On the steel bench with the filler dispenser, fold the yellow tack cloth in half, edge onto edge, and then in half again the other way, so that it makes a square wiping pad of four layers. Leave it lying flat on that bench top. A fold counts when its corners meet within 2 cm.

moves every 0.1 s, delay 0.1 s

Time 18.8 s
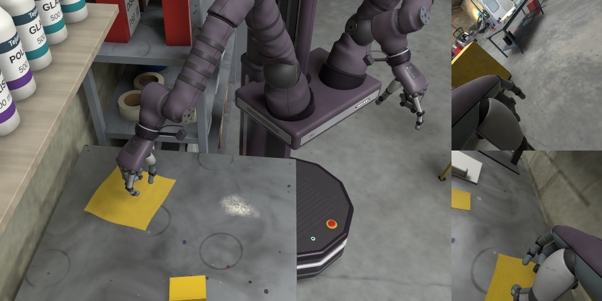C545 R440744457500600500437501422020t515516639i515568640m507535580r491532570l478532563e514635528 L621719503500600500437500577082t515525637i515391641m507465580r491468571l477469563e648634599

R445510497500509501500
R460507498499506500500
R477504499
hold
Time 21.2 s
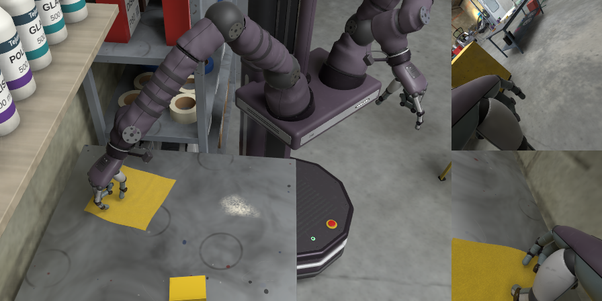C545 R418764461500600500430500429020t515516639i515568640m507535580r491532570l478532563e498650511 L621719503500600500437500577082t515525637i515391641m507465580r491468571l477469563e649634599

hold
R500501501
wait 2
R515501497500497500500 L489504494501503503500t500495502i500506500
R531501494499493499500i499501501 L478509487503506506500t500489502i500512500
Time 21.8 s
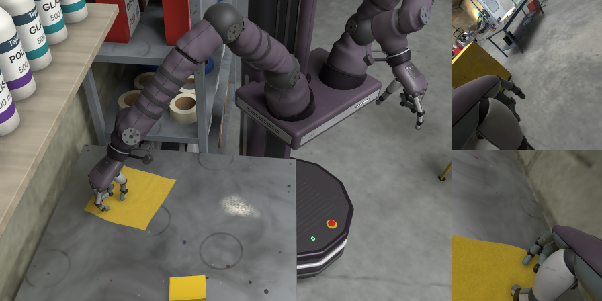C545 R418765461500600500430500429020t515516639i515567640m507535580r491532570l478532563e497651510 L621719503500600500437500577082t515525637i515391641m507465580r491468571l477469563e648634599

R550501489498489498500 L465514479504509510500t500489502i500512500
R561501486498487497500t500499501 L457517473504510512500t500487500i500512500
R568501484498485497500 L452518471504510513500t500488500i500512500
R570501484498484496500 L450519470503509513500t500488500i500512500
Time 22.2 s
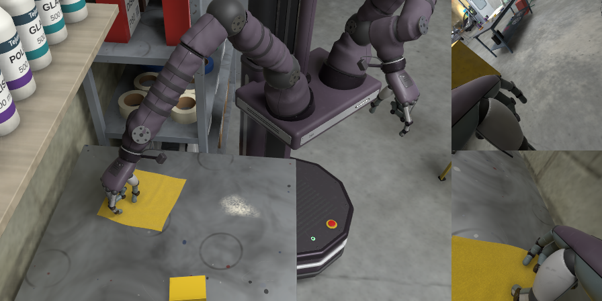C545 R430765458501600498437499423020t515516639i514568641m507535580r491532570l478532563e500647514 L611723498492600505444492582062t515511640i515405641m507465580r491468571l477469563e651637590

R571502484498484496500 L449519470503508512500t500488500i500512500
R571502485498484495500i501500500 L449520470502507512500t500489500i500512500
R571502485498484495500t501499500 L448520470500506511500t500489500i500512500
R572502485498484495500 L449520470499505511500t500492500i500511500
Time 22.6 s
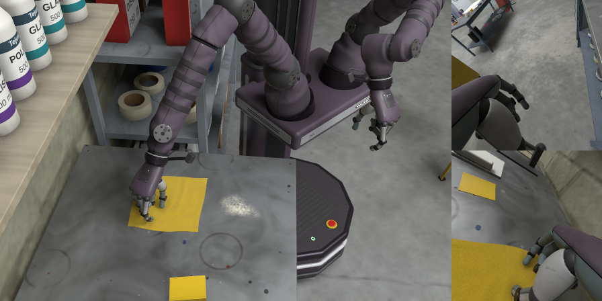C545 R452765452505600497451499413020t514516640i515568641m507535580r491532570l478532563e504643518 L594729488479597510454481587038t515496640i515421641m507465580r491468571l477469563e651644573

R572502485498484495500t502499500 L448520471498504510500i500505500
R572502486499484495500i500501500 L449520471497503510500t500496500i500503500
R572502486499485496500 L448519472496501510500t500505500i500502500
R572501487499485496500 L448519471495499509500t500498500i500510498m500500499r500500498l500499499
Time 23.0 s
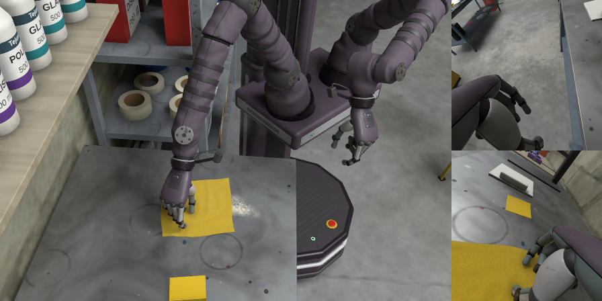C545 R475765447510599496467500406020t515516640i515568641m507535580r491532570l478532563e508640519 L576736478469594511461476589024t515487640i515431641m507465580r491468571l477469563e647652558

R572501487499486496500i500501500 L449518471493497509500t500499500i500501500m500500501r501500500l501500500
R570500487499486496500 L449518471493496509500m500500501e465516473
R559495490500485496500 L449518471492495509500t500498499i500498500r500500501
R542488494500484497500 L448519473493495508500t500498500i500498500
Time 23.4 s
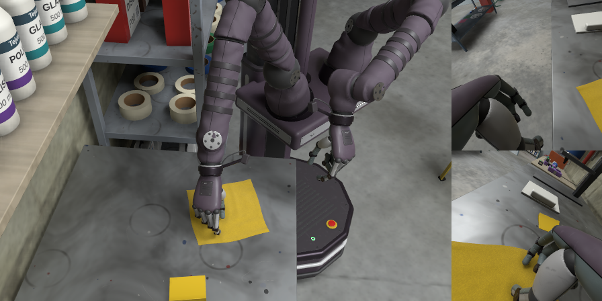C545 R497765442514599497482500402021t515516640i515568640m507535580r491532570l478532563e511639519 L559742468459591506462477590022t515487640i515434640m507465580r492468570l478469563e638659548

R513478501500482497500 L446521477493497504500l499500500
R486471509500481498500 L446523484492500500500
R465474516500480498500t500501500 L448522492490505494500
R455482520500478497500t499501500 L453520500489508490500
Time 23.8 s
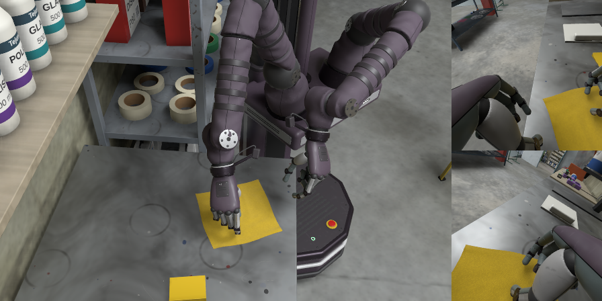C545 R506760441517598501501500400022t516515640i515569640m507535580r491532570l478532563e514637521 L541749459454589498460481590021t515485640i515432640m507465580r491468570l478469563e624665540

R456490520500479497500i500499500 L461516504489510488500
R461495517500482497500 L470512506490509488500
R474498512500488498500 L481507505493506492500
L491503504
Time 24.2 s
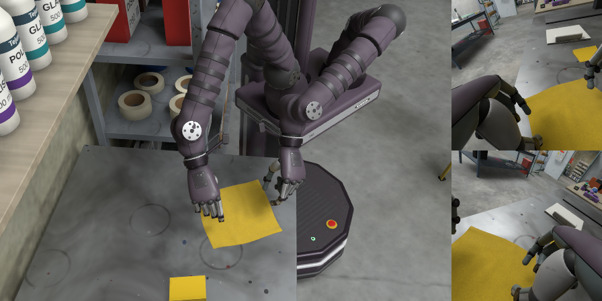C545 R492756447519598505524500403020t515516640i515568640m507535580r491532570l478532563e510639520 L528755459464593492468496595021t515485640i515432640m507465580r491468570l477469563e609667539

R496499503500497500500
hold
R500499501
hold
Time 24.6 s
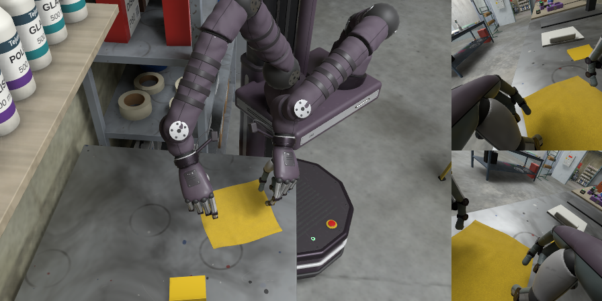C545 R489756448520598506530500404020t515516640i515568640m507535580r491532570l478532563e508640519 L526756460467594490470500595021t515485640i515432640m507465580r491468570l477469563e605667539

hold
hold
L501498502
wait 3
R499504502 L499504503
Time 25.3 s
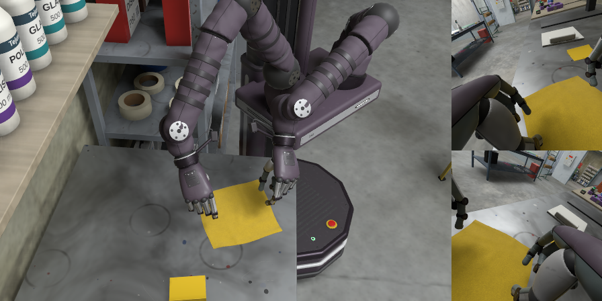C545 R488756448520598506530500405020t515516640i515568640m507535580r491532570l478532563e508640519 L526756460467594490470500595021t515485640i515432640m507465580r491468570l477469563e605667539

R497509504500501500500 L497510503
R497515504 L497516504
R497518504 L497518503
R499517502 L499517502
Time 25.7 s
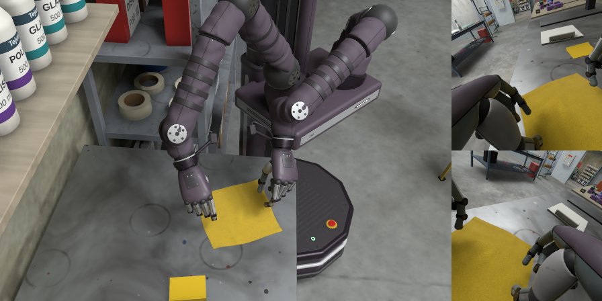C545 R488759449520598506529500404020t515516640i515568640m507535580r491532570l478532563e507641518 L525759460467594490470500596021t515485640i515432640m507465580r491468570l477469563e604668539

R499515502 L500515502
R500512501 L501512501
R500509501 L500510502
R500506501 L500506501
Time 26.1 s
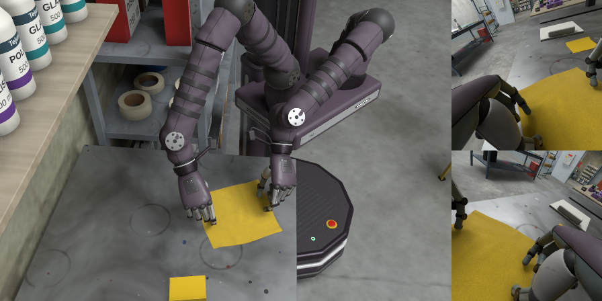C545 R487764449520598506529500404020t515516640i515568640m507535580r491532570l478532563e504643516 L525764461467594490470500595021t515485640i515432640m507465580r491468570l477469563e603670538

hold
L501501501500501499500
hold
R501500501t500499500
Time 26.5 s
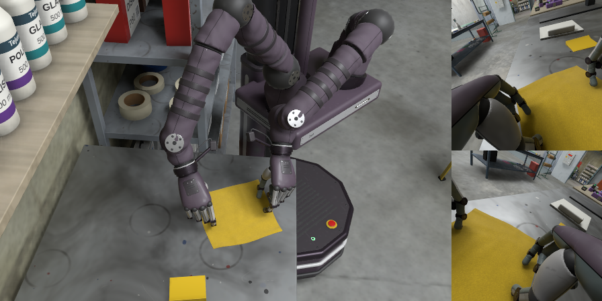C545 R487765449520598506529500404020t515516640i515568640m507535580r491532570l478532563e504644515 L525765461467594490471500596021t516485640i515432640m507465580r491468570l477469563e602670538

L500501501500500500500t499499500
Rt500505500i500496500 Lt499495500i500504500
hold
Ri500496500 Li500504500
Rt500504500i500496500 Lt499495500i500504500
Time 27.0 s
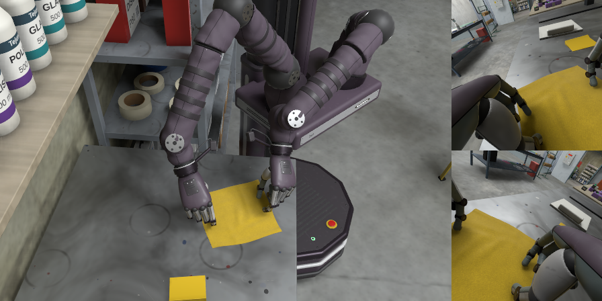C545 R487765449520598506529500404016t516519640i515565640m507535580r491532570l478532563e504644515 L525765461467594491471500596018t516483640i515435640m507465580r491468570l477469563e602671538

Rt500504500i500496500 Li500504500
Rt499504500i499495500 Lt499495500i500505500
Rt499504500i500495500 Lt499495499i500505500
Rt499504500i500495500 Lt499494499i500505500
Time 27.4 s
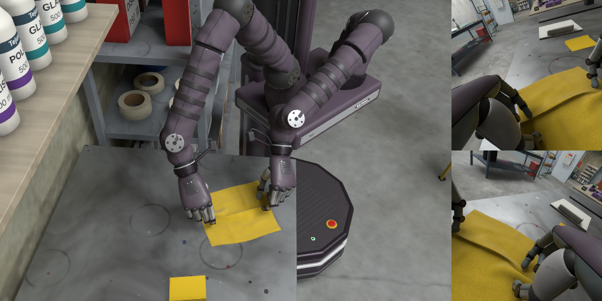C545 R487765449520598506529500404009t516523640i515560641m507535580r491532570l478532563e504644515 L525765461467594491471499596013t516480640i515440640m507465580r491468570l477469563e602671538

Rt499504500i500495500 Lt499495500i500505500
Rt500504500i500495500 Lt499496500i500505500
Rt500504500i500495500 Lt500496500i500505500
Rt500504500i500495500 Lt500495500i500505500
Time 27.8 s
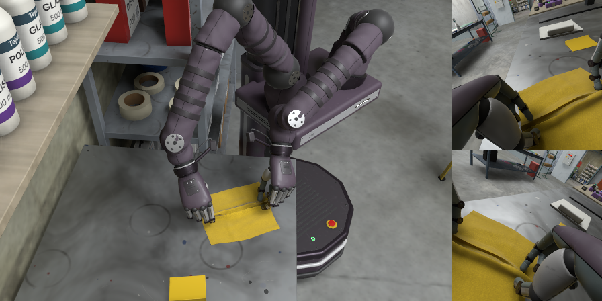C545 R487765449520598506529500404002t515528640i515554641m507535580r491532570l478532563e504644515 L525765461467594490471500596005t516475640i515446641m507465580r491468570l477469563e602671538

Rt500504500i500495500 Lt499495500i499505500
Rt499504500i500495500 Lt499495500i500505500
Rt499505500i500495500 Lt499495500i500505500
Rt499505500i500494500 Lt499495500i501505500
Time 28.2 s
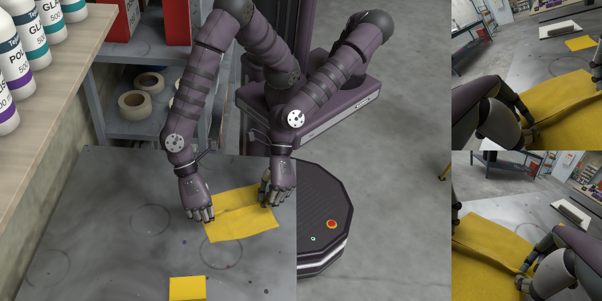C545 R487765449520598506529500404000t516532640i515548641m507535580r491532570l478532563e504644515 L525765461467594490471500596000t516470640i515452641m507465580r491468570l477469563e602671538

Rt499506499i500496499 Lt499494500i500506500
Rt500506498i501494497m500500499 Lt499493499
Rt500511497i502490496m500500496r500501497l500501497 Lt499495499i500503499
Rr500500496 Lt500492498i501507497m500500499r500500499l500499499
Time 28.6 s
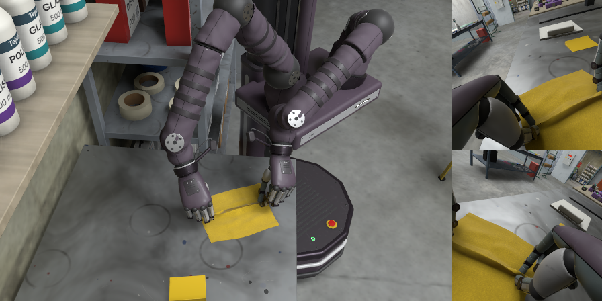C545 R487765449520598506529500404000t515532641i515547642m507535580r491532570l478532563e504644515 L525765461467594490471500596000t515469641i515455642m507465580r491468570l477469563e602670538

Rm500500496r500500496l500500497 Lt500489497i502510495m500500496r500500496l501499497
Rm500500496r500501496l500501497
Rm500500496r500501497 Lm500500496r500500496l500499497
Rm500500496r500501497l500501497 Lm500500496r500499496l500500497
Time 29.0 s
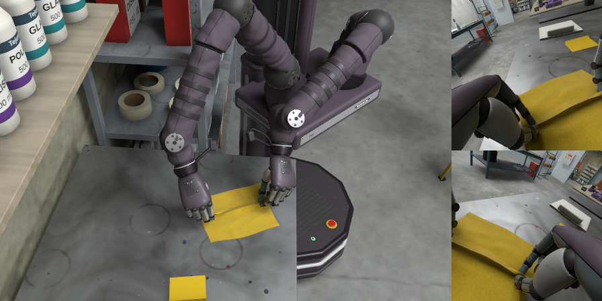C545 R487765449520598506529500404000t516531641i515546642m507536575r491533565l478533559e504644515 L525765461467594490471500596000t516469641i515455642m507464577r491468567l478468560e602670538

Rm500500496r500501497l500501497 Lm500500496l500500497
Rm500500496r500501497 Lm500500496r500499497l500499497
Rm500501497r500501498l500501498 Lm500500496r500499497l500499497
Lm500500496
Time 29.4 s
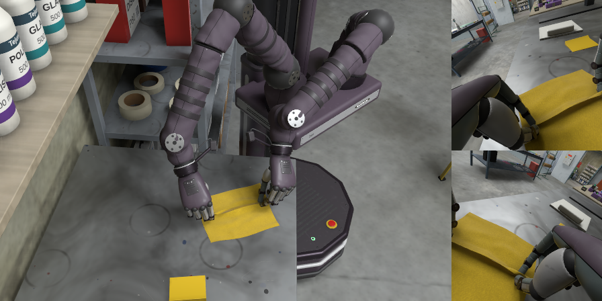C545 R487765449520598506529500404000t516531641i515546642m507536570r491535561l478534555e504644515 L525765461467594490471500596000t516468641i515455642m507464573r491467563l478467556e602670538

R500500502 L501500502m500499497r500499498l499499498
R500494503 L501494503m500499498r500498498
R499486505 L500486504
R499476506 L500476505
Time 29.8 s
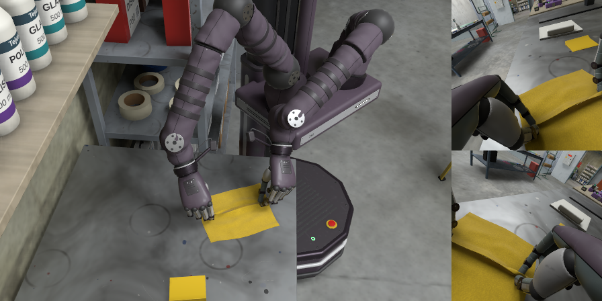C545 R487765449520598506529500404000t516531641i515546642m507537568r491535560l478535554e504644516 L525765461467594490471500596000t516468641i515455642m507463569r491465560l477466554e602670538

R499469507 L499470507t500491498i501508497r500500501
R499469507 L499470507t500492498m500501502r500501502l500501502
R499473506 L499473506r500501503
R500482504 L499482504m500501503
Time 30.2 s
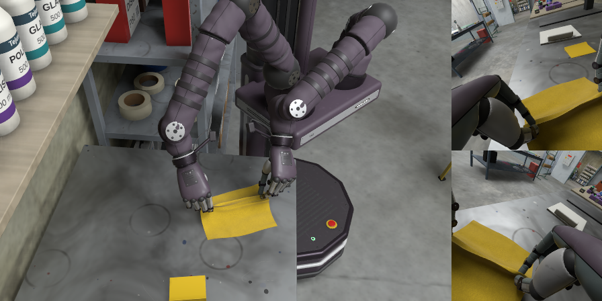C545 R487757451519598506529500404000t516531641i515546642m507537568r491535560l478535554e508640520 L524757462467594490471500596000t515468641i515455642m507463569r491465560l477466554e604666540

Lr500501502l501500501
hold
Li501506497l500500501
Lt500493498i501507497
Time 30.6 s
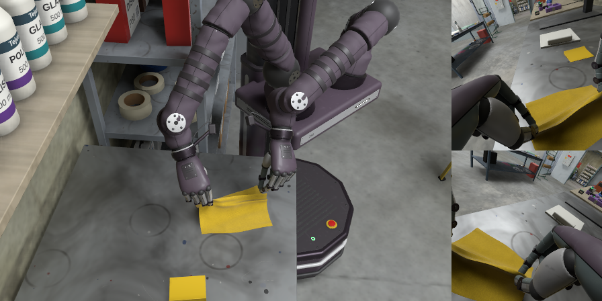C545 R487753452520598506529500404000t516531641i515546642m507537568r491535560l478535554e510638522 L524753463467594490471500596000t515467640i515456642m507464572r491466563l478466556e605665541

Lt500496499i500500498m500500502r500500501l500501501
Lm500501504r500501503l500501503
Lt500495499i500502498m499501504r500501504l500501503
Lt500493498i501505497m499500500r500500501l500500501
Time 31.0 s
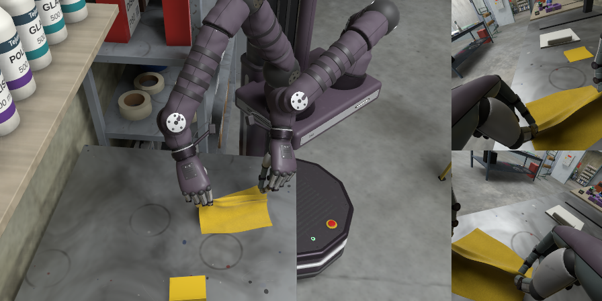C545 R487752452520598506529500404000t516531641i515546642m507537568r491535560l478535554e510638522 L524753463467594490471500596000t515466640i515454641m507465575r491467565l478467558e605665541

Lt500495498i501505498m500500498r500499498l500499499
Lt500498499i500501499r500500499l500500499
L500500501t500508500i500490500m500501502r500501502l500501501
L499501500t500518500i499480500m500500503r500501505l500501504
L499502500t500520500i499479500r500501505l500501504
